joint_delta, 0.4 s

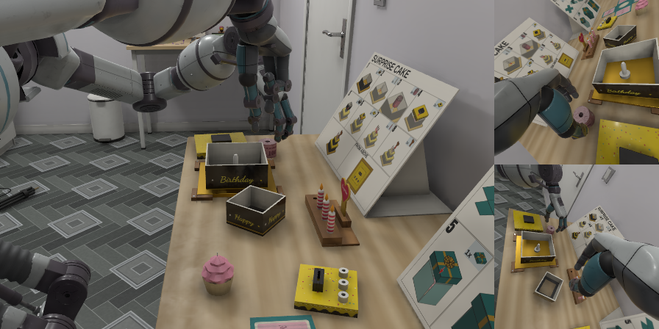R joints -12 116 65 124 105 -55 10, 625 -181 1024, 0 0 -100, 67 74 0, 13, tips 21 35 153, 23 82 155, 9 54 93. L joints 84 48 -35 115 75 -82 -5, 704 171 854, 0 0 -100, -57 82 0, 70, tips 22 -13 153, 30 -103 155, 6 -103 155. Torso joints 271. Base. Camera 487 -912 1239, 14 91 -40, 99 -15 0

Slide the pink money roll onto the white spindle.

R500501500500499499501499t501500500i500500500m499500500 L497501500502498502500501t500500500i500499500m500500500
